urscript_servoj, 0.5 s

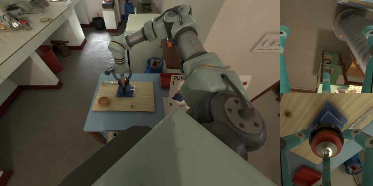R joints 101 44 -124 91 -103 75 -125, 529 -300 141, 0 0 -100, 84 -54 0, 72, tips 0 -44 146, 38 22 146, -38 22 146. L joints 126 47 -101 109 -102 120 -68, 421 231 428, 0 0 -100, 0 -100 0, 142, tips 0 82 147, 71 -41 147, -71 -41 147. Torso joints 497. Base. Head -41 53. Camera 83 -49 665, 45 -40 -80, -66 -75 0
servoj([1.7621, 0.7604, -2.1644, 1.5910, -1.7947, 1.3019, -2.1815]) # right
rq_move(126) # right
set_thumb([0.000, -0.044, 0.146]) # right
set_index([0.038, 0.022, 0.146]) # right
set_middle([-0.038, 0.022, 0.146]) # right
servoj([2.2025, 0.8117, -1.7568, 1.9085, -1.7856, 2.0882, -1.1920]) # left
rq_move(0) # left
set_thumb([0.000, 0.082, 0.147]) # left
set_index([0.071, -0.041, 0.147]) # left
set_middle([-0.071, -0.041, 0.147]) # left
set_torso([0.497])
set_base([0.000, 0.000, 0.0000])
set_head([-0.7202, 0.9184])

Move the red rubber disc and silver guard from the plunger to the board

rq_move(185) # right
set_thumb([0.000, -0.033, 0.139]) # right
set_index([0.026, 0.015, 0.139]) # right
set_middle([-0.026, 0.015, 0.140]) # right
set_base([0.000, 0.000, 0.0003])
